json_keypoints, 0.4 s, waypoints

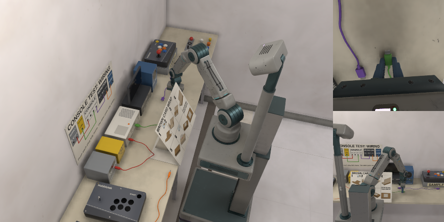R 474 -302 22, 0 0 -100, -100 -1 0, 17. Base. Camera 28 1195 1505, 22 -66 -72, -94 -33 1
{"arm": {"points": [474.6, -302.8, 141.5, 492.4, -302.1, 21.4, 455.6, -302.5, 21.6]}, "base": [0.0, 0.0, 0.000]}

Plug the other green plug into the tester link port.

{"arm": {"points": [532.6, -265.3, 198.9, 546.0, -261.1, 78.9, 519.0, -268.5, 78.9]}, "base": [0.1, 0.0, 0.000]}
